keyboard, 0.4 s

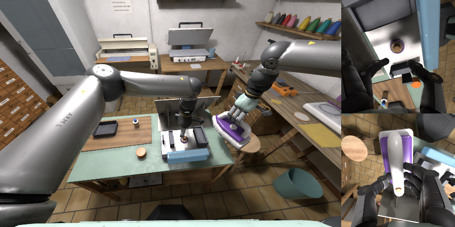R 332 427 381, 0 100 0, -86 0 -52, 22, tips 0 -21 145, 23 18 146, 0 18 146, -23 18 146. L 74 546 387, -1 100 0, -27 0 -96, 40, tips 0 30 145, 23 -102 130, 0 -28 146, -23 -103 129. Base. Camera 705, 0 71 70, 100 0 0

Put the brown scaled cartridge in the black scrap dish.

R> x15 L> d7 f29 w1 q6 index 0 1 0
